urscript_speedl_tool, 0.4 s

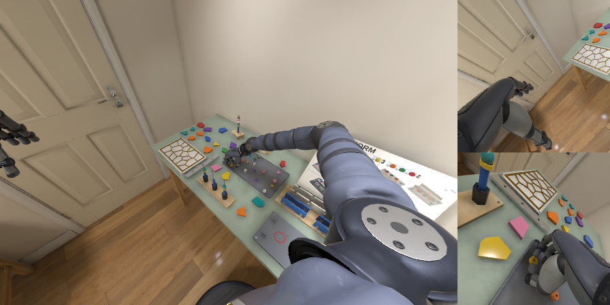R 17 651 579, 0 100 0, -82 0 57, 5, tips 18 32 106, 18 60 108, 7 44 64, -10 42 57, -22 41 52. L -441 224 235, 0 100 0, 51 0 -86, 96, tips 15 12 123, 21 -106 124, 4 -106 125, -13 -107 122, -28 -104 102. Base. Head -31 44. Camera 663, 0 69 72, 100 0 0

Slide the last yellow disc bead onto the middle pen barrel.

speedl(in_tool([0.114, -0.006, -0.158, -0.01, 0.00, -0.13]), a=5) # right
rq_move(255) # right
set_thumb([0.000, 0.000, 0.000]) # right
set_index([0.000, 0.000, 0.000]) # right
set_middle([0.000, 0.000, 0.000]) # right
set_ring([0.000, 0.000, 0.000]) # right
set_little([0.000, 0.000, 0.000]) # right
speedl(in_tool([0.000, 0.000, 0.000, 0.00, 0.00, 0.00]), a=5) # left
rq_move(0) # left
set_thumb([0.000, 0.000, 0.000]) # left
set_index([0.000, 0.000, 0.000]) # left
set_middle([0.000, 0.000, 0.000]) # left
set_ring([0.000, 0.000, 0.000]) # left
set_little([0.000, 0.000, 0.000]) # left
set_base([0.000, 0.000, 0.000])
set_head([0.00, 0.00])
